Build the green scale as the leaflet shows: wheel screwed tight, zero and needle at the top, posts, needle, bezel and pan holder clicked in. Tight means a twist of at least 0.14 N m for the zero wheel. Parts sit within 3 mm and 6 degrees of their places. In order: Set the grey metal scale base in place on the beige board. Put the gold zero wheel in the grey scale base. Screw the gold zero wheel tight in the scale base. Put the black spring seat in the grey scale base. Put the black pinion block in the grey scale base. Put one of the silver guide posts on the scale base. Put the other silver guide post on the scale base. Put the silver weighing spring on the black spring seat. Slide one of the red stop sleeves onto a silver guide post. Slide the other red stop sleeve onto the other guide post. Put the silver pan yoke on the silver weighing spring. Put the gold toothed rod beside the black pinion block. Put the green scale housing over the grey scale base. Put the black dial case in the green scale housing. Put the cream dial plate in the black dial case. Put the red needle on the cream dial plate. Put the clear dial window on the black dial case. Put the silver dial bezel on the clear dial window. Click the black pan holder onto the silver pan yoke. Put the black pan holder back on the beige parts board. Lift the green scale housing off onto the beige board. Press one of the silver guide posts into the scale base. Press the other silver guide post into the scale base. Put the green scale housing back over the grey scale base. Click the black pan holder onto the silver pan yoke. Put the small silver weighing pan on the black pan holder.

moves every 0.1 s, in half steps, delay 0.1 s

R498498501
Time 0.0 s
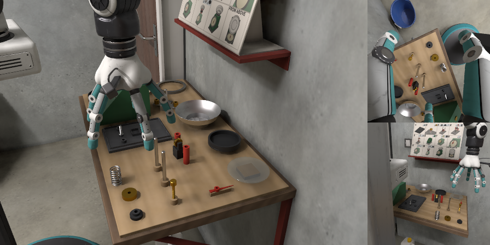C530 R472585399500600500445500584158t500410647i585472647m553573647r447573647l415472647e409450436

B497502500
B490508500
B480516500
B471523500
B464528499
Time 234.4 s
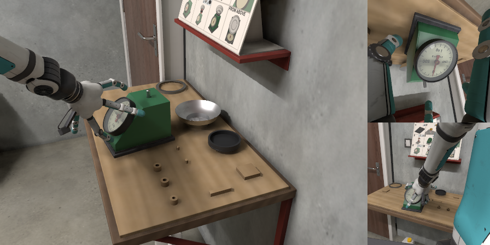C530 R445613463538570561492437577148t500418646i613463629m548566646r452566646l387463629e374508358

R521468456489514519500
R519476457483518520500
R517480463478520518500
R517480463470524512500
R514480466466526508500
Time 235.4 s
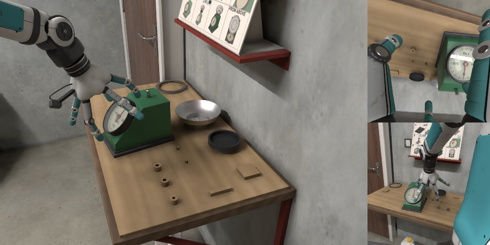C530 R452603446538590521528467590148t500418646i613463629m548566646r452566646l387463629e372510357

hold
hold
hold
R501500497
hold
R501500497
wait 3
B501504500
B503510500
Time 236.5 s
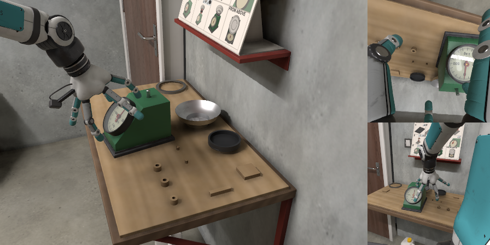C530 R453604446538590520528468590148t500418646i613463629m548566646r452566646l387463629e373510357

B506516500
B509523499
B511530499
B513536499
B515541499
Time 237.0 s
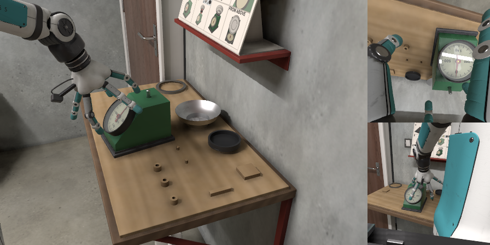C530 R451603454538590521528468590148t500418646i613463629m548566646r452566646l387463629e370510367

B517546499
B518551499
B520556499
B521559498
B522562498
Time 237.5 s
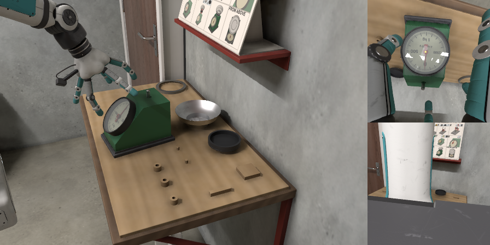C530 R444603483538590520529468590148t500418646i613463629m548566646r452566646l387463629e364510394

B523565498
B524567499
B525568499
B525568498
B524567498
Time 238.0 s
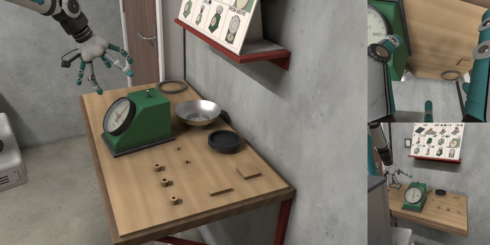C530 R436604519538590520529468590148t500418646i613463629m548566646r452566646l387463629e356510431

B524566498
B523564499
B522562499
B521559498
B520556498
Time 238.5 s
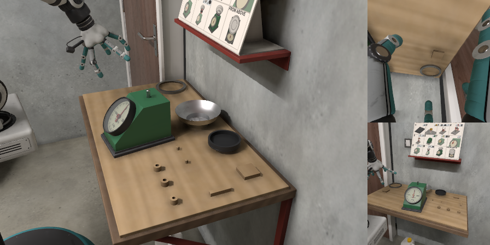C530 R429604556538590520530468590148t500418646i613463629m548566646r452566646l387463629e347510468

B519552499
B517547499
B515541499
B513535499
B510529499
